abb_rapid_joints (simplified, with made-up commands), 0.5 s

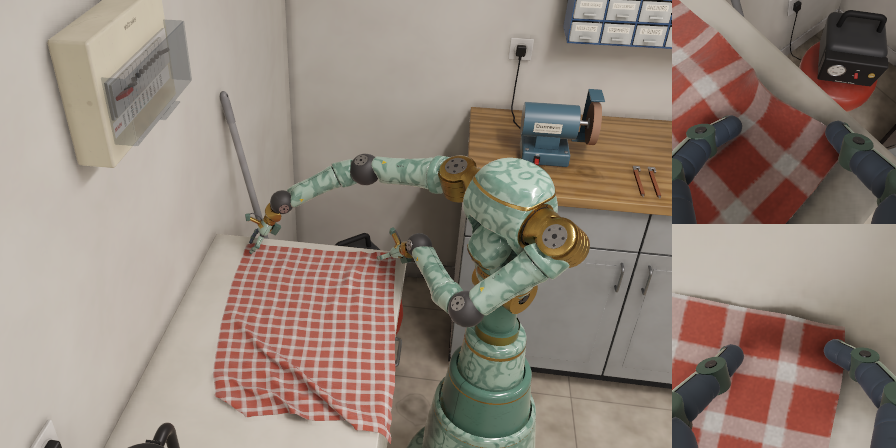R joints 73 68 -95 47 -83 34 -82, 442 -571 919, 49 -26 -83, -47 -88 0, 37, tips 0 -24 97, 0 24 97. L joints 47 -17 -98 91 28 -50 114, 147 -314 919, 0 -76 -65, -100 0 0, 39, tips 0 25 96, 0 -25 97. Torso joints 438. Camera 1179 923 2169, -46 -67 -58, -82 57 -1
T_ROB_R: MoveAbsJ [72.7,67.7,-95.4,46.5,-83.3,33.8,-81.6], v10, fine, tool0;
T_ROB_R: g_MoveTo 37.5;
T_ROB_R: Set_thumb [0.0,-24.5,96.6];
T_ROB_R: Set_index [0.0,23.9,96.9];
T_ROB_L: MoveAbsJ [46.6,-16.6,-97.8,91.3,27.8,-50.2,113.6], v10, fine, tool0;
T_ROB_L: g_MoveTo 38.8;
T_ROB_L: Set_thumb [0.0,25.1,96.4];
T_ROB_L: Set_index [0.0,-24.7,96.7];
Set_torso [437.5];

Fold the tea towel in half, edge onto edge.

T_ROB_R: MoveAbsJ [70.3,65.9,-94.7,43.6,-80.8,32.4,-83.9], v30, fine, tool0;
T_ROB_R: g_MoveTo 35.3;
T_ROB_R: Set_thumb [0.0,-21.9,96.5];
T_ROB_R: Set_index [0.0,21.5,97.1];
T_ROB_L: MoveAbsJ [46.4,-16.6,-99.4,89.1,27.3,-47.6,114.1], v30, fine, tool0;
T_ROB_L: g_MoveTo 36.0;
T_ROB_L: Set_thumb [0.0,22.2,96.3];
T_ROB_L: Set_index [0.0,-22.2,96.6];
